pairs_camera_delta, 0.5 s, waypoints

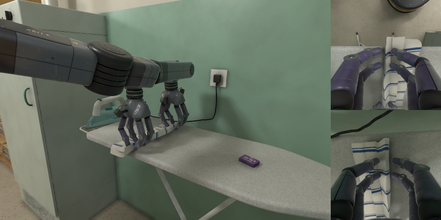R 43 67 969, 9 91 40, 80 17 -57, 28, tips 22 -24 175, 22 24 176, -22 24 176, -22 -24 176. L -111 126 767, -1 96 28, -81 -17 57, 20, tips 22 21 175, 22 -19 175, -22 -19 174, -22 19 174. Camera 1240, 1 -96 -27

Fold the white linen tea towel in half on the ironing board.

R: position x=+0 y=+0 z=+0 rotation rx=+0.0 ry=-0.1 rz=+0.0 grip=-11 thumb thumb_x=+0 thumb_y=+7 thumb_z=-1 index index_x=+0 index_y=-8 index_z=-2 middle middle_x=+0 middle_y=-9 middle_z=-2 ring ring_x=+0 ring_y=+8 ring_z=-2 | L: position x=+0 y=-1 z=+0 rotation rx=+0.0 ry=-0.1 rz=+0.0 grip=-20 thumb thumb_x=+0 thumb_y=-6 thumb_z=-1 index index_x=+0 index_y=+8 index_z=-2 middle middle_x=+0 middle_y=+8 middle_z=-2 ring ring_x=+0 ring_y=-8 ring_z=-2
